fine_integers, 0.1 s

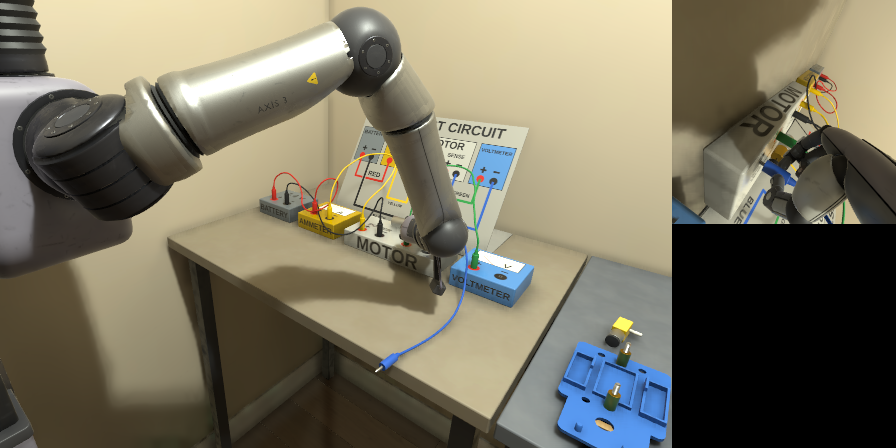R 590 -266 63, 88 -2 -47, 2 100 0, 2, tips 14 28 90, 15 47 92, 6 38 53, -9 36 47. Base. Camera -86 -581 404, 71 58 -39, 64 -77 1
58956,-26578,6271,166,20551,-130,178,1424,2768,9023,1547,4662,9199,567,3751,5301,-908,3598,4669,0,0,0

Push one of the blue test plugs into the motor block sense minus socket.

58961,-26669,5700,160,20557,-132,0,1705,3725,8571,1750,3826,8657,567,3752,5203,-911,3601,4662,0,12,2
